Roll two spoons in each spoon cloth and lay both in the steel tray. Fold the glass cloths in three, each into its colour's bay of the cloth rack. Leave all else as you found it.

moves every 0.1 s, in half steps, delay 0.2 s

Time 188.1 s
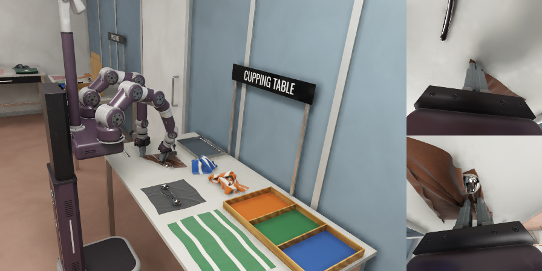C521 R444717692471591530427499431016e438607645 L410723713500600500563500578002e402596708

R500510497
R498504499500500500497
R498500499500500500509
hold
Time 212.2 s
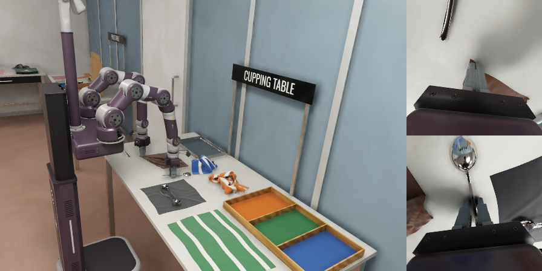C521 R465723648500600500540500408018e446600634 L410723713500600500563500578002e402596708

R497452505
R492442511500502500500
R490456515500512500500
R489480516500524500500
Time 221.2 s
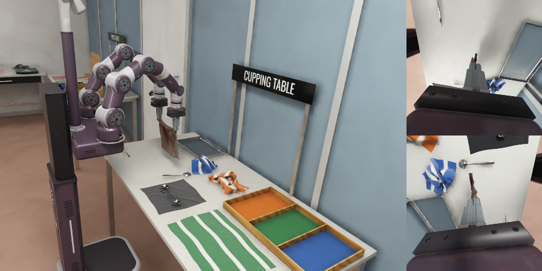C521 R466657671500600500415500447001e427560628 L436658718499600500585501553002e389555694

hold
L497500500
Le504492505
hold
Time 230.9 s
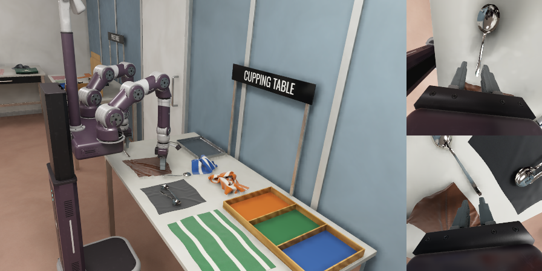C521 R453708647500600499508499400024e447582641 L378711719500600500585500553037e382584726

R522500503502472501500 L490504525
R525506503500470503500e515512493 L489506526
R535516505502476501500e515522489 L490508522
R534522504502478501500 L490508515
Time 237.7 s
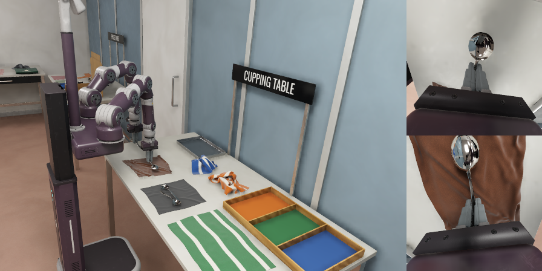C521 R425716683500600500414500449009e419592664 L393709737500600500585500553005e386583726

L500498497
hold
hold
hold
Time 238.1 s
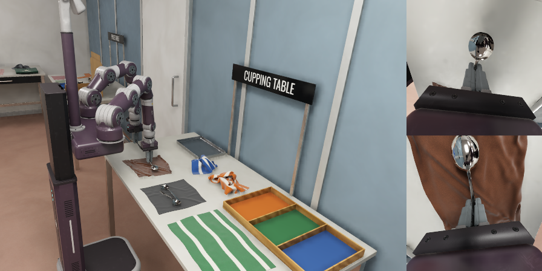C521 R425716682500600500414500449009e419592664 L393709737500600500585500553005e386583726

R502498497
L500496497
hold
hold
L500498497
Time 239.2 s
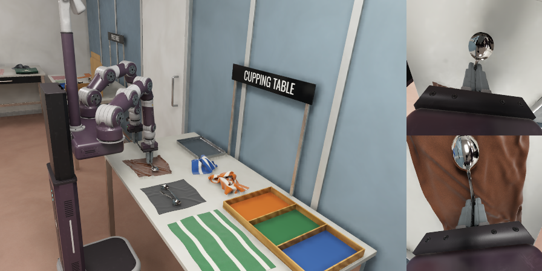C521 R426720682499600500414499449009e420594665 L393709736500600500585500553005e386583726

R500510497
R500506497
hold
R500498497500502500515
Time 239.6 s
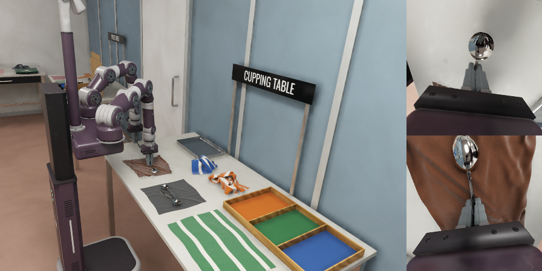C521 R426722682500600500414500449009e420597665 L393709736500600500585500553005e386583726

R500498497500502500508
hold
hold
hold
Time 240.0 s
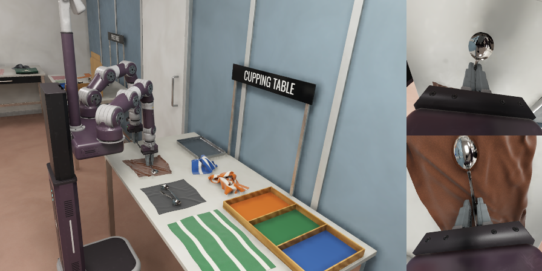C521 R426722682500600500414500449017e420597665 L393709736500600500585500553005e386583726

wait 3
R500484497500500500504 L503498492
R500466497500500500503 L508498489
R506450495 L511496484
R514444490 L515496479
R530458477500502500500 L516496477
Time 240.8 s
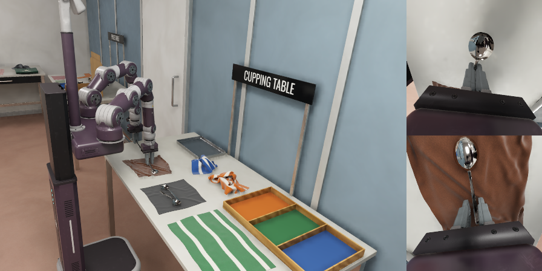C521 R426717682500600500414500449020e420591663 L394709735500600499585500553005e387583725

R547476467500504500500 L515498479
R557490464500506500500 L515498479
R558498462498508499504 L515496479500502500500
R558498462498506499500 L515496479
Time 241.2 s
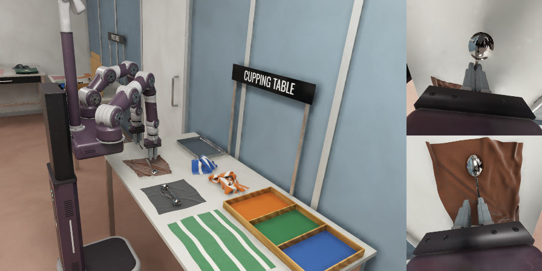C521 R434709677499600500413500451020e427585658 L398709731500600500585500553005e391582722

R558496462500506500500 L513496478
R557498464500506500497 L513496478
R556500466501506498500e525504486 L515498479e510502478
R549498468500506497500e534502475 L514498480e508502481
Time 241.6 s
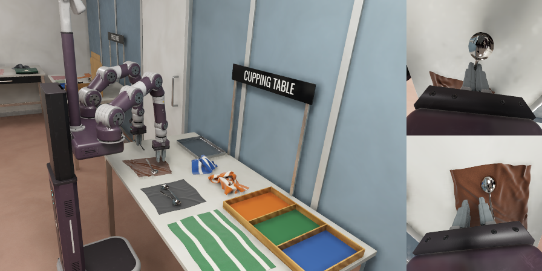C521 R447709669499600500410499456023e437585652 L401708726500600500585500552005e394582718

R539498471 L510496485500502500500e508500486
R530498477500502500500 L507498490
R522498486500502500500 L503498492
R512498494500502500504
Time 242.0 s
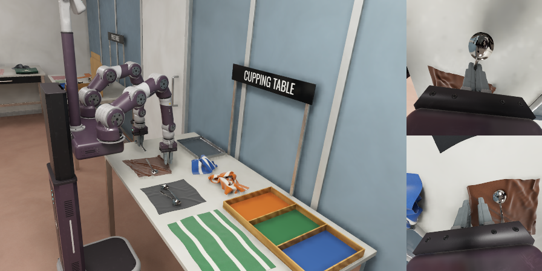C521 R458709663500600500409500459021e444585646 L404708723500600500586500551005e395582715

L500498497
R500498497498500499497
hold
R498498499
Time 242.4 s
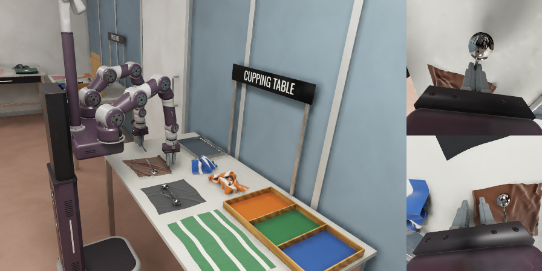C521 R460709662499600500408499460025e445585646 L405708722500600500586500551005e396582715

hold
hold
L508496486
L518496474
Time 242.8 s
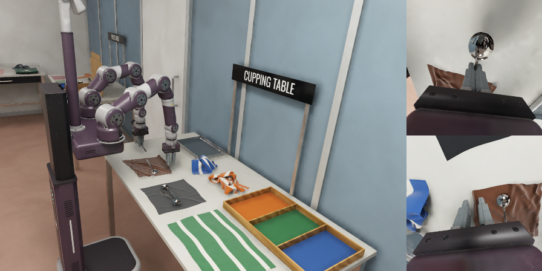C521 R460709662500600499408499460022e445585646 L405708722500600500586500551005e396582715

L528498461
L536500449
L539500444
L542498444
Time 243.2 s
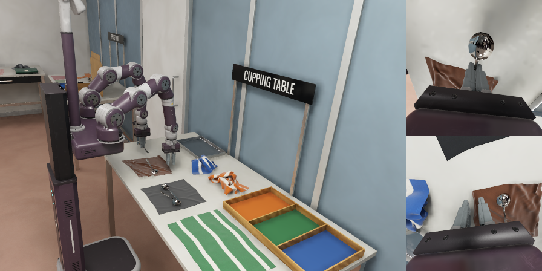C521 R460709662500600499408499460022e445585646 L411708714500600500586500551005e401582708

L541496445
L538498449
L537498448
L537498448
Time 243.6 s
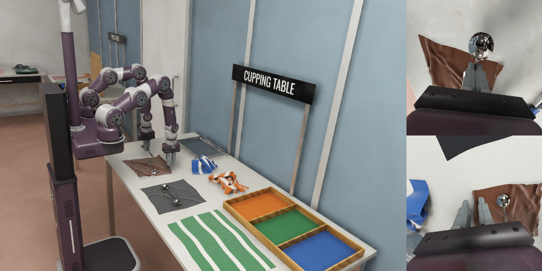C521 R460709662500600499408499460022e445585646 L421709701500600500586500551005e407583697

L539502447
L537510448
L530520457
L521526471
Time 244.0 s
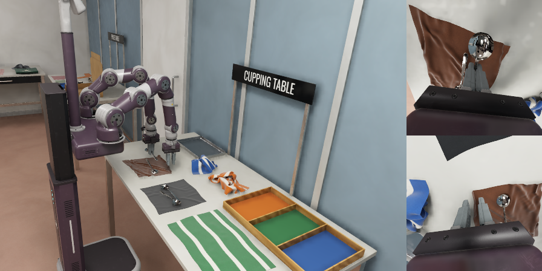C521 R460709662500600499408499460022e445585646 L428710691499600500586500551005e412585687

L511526481
L504520488
L501508496
hold
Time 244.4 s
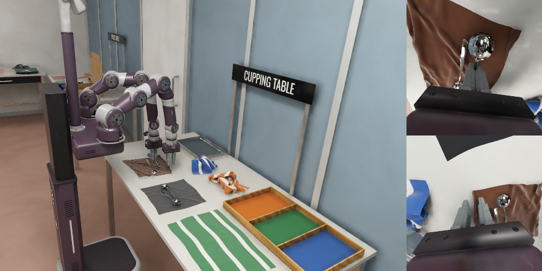C521 R460709662500600499408499460022e445585646 L432715686500600500586500551005e415590683

L498498499
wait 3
L497498500
hold
L499498502
hold
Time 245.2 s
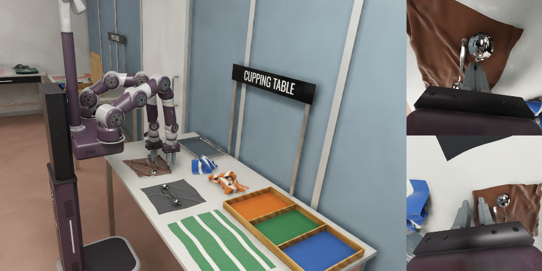C521 R460709662500600499408499460022e445585646 L432716686500600500586500551005e415591684

hold
hold
L496508499
L492520497
L492522497
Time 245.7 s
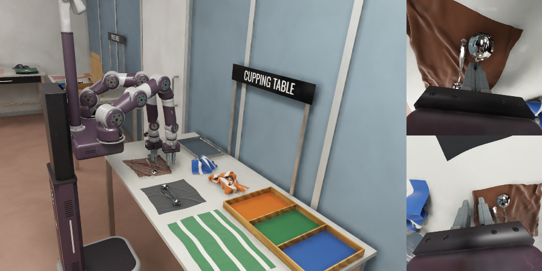C521 R460709662500600499408499460022e445585646 L432716687500600500586500551005e415591684

L494520498
L496516499
L496510499
L497504498
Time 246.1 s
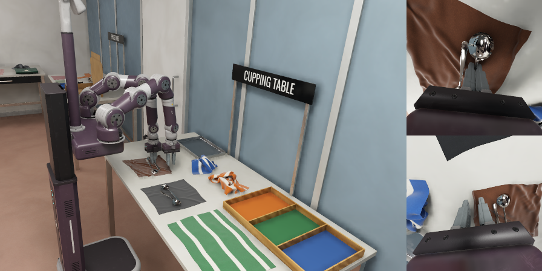C521 R460709662500600499408499460022e445585646 L431721686500600500586501551005e416596684

L498500499501500498514
L498498499500500500508
L498498499
hold
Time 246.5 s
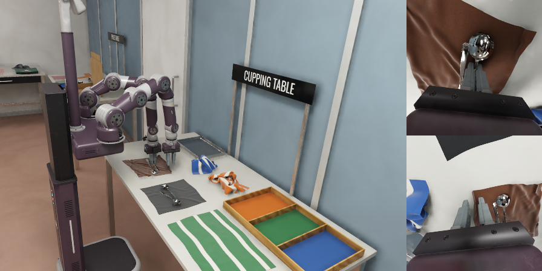C521 R460709662500600499408499460022e445585646 L430722686500600500586500551019e417596684

hold
hold
R498500503501502498500 L497486500
R497500508501502498504 L497472500
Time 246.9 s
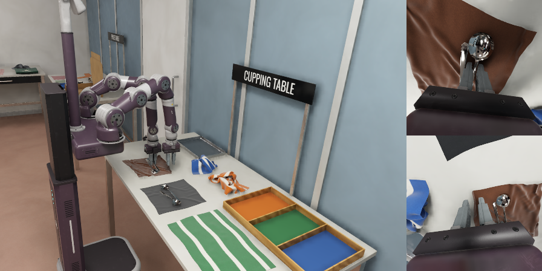C521 R460709662500600499408499460022e445585646 L430722686500600500586501551013e417597684

R496502509500502500500 L497458500500500500504
R496504512500504500500 L500450507500500500503
R496506512500506500500 L508460523
R496508512 L518476537502502501500
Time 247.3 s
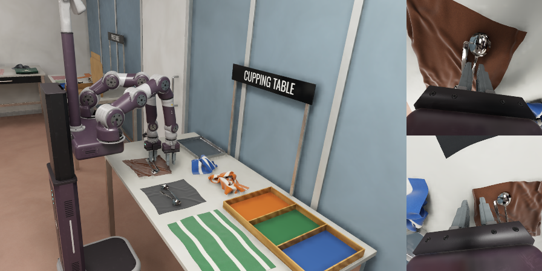C521 R460710664500600500408500462026e444587647 L430714687500600500586500551016e414589684

R498510510500504500500 L522490545
R498510510 L524500549500502500503
R497512508502500501503 L523504548500504500500
R497512505 L522504545
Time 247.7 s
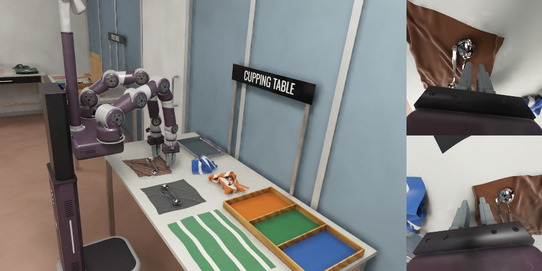C521 R459712667500600499406500465026e444589649 L435711697500600500587501550019e413588691

R496512502501500498496 L518512534501502498500
R497510500 L511520522
R498506499 L506520512
R498504499 L502516504
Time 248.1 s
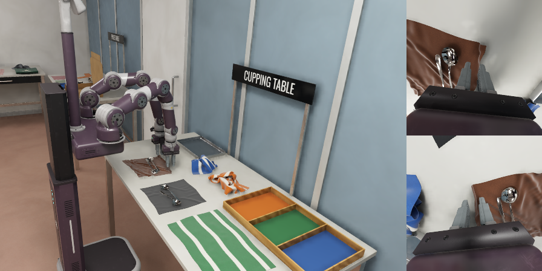C521 R459716668500600500407500464023e444592650 L439715705500600500588500548019e414593696

R498502499
L498500499
hold
hold
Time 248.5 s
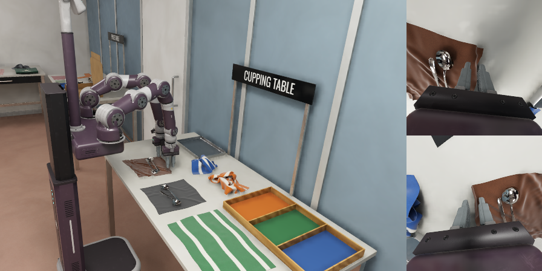C521 R459716668500600500407500464023e444593650 L440717705500600500588500548019e414595696

hold
hold
hold
R497498500
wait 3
R498506499500500500504 L500506500500500500503
R498514499 L501514498500500500506
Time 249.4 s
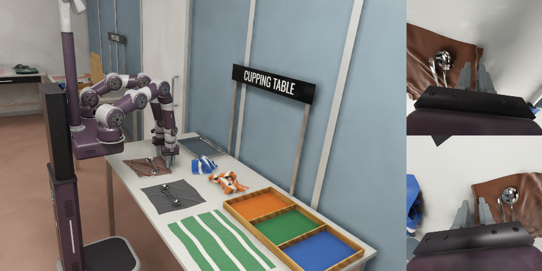C521 R459716668500600500407500464023e444593650 L440717705500600500588500548019e414595696

R498516499 L502514501
R498516499 L502514501
R496518499 L500514500
R497516500 L498514499
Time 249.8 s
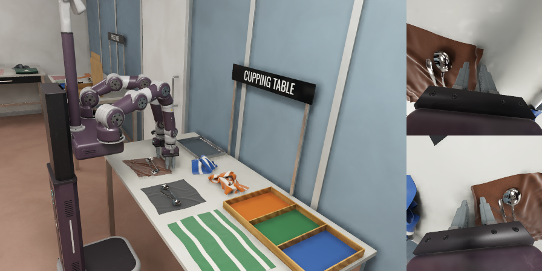C521 R459719668500600500407500464027e444596651 L440720706500600500588500548025e415598697

R497512500500500500503 L498510499
R498508499 L498506499
R498502499500500500497
R498500499500500500490 L498500499500500500496
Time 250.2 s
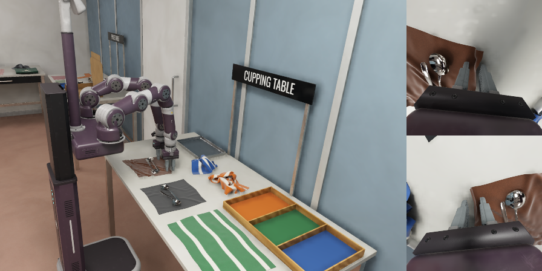C521 R458723668500600500407499464030e445599652 L440723706500600500588500548025e416601697

R498500499
R498500499501500498495 L497500498500500500492
R497500498
R497500498500500500494 L495500497500500500494
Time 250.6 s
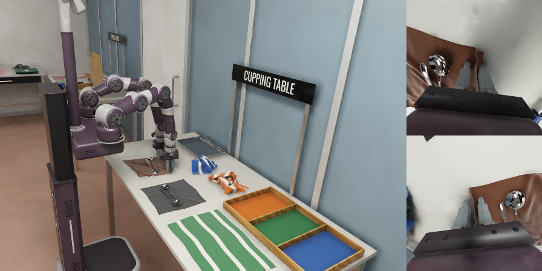C521 R458723668500600500407500464015e445599652 L440723706500600500588500548015e416601697

hold
R497500498500500500497 L495500497500500500497
hold
R495500497500500500505 L495500497500500500506
